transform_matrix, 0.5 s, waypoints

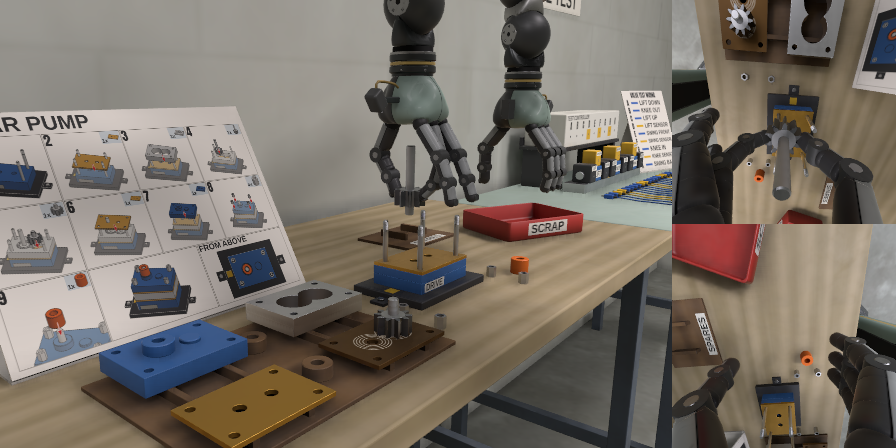R 414 -236 142, 0 0 -100, -100 1 0, 103, tips 0 -61 145, 23 59 147, 0 59 147, -23 59 147. L 426 67 161, 0 1 -100, 100 -2 0, 28, tips 0 24 144, 23 -79 144, 0 -22 146, -23 -81 144. Base. Camera -32 737 287, 65 -73 -21, -75 -66 -1
right matrix: -0.011 -1.000 0.000 0.414 -1.000 0.011 0.004 -0.236 -0.004 0.000 -1.000 0.142; gripper: 0.103; thumb: 0.000 -0.061 0.145; index: 0.023 0.059 0.147; middle: 0.000 0.059 0.147; ring: -0.023 0.059 0.147
left matrix: 0.017 1.000 -0.001 0.426 1.000 -0.017 0.006 0.067 0.006 -0.001 -1.000 0.161; gripper: 0.028; thumb: 0.000 0.024 0.144; index: 0.023 -0.079 0.144; middle: 0.000 -0.022 0.146; ring: -0.023 -0.081 0.144
base: 0.000 0.000 0.000

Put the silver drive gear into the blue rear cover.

right matrix: -0.001 -1.000 -0.001 0.413 -1.000 0.001 0.004 -0.235 -0.004 0.001 -1.000 0.142; gripper: 0.104; thumb: 0.000 -0.062 0.145
left matrix: 0.025 1.000 0.000 0.446 1.000 -0.025 0.003 0.022 0.003 0.000 -1.000 0.131; gripper: 0.014; thumb: 0.000 -0.002 0.132; middle: 0.000 0.020 0.123
base: 0.000 -0.001 -0.001
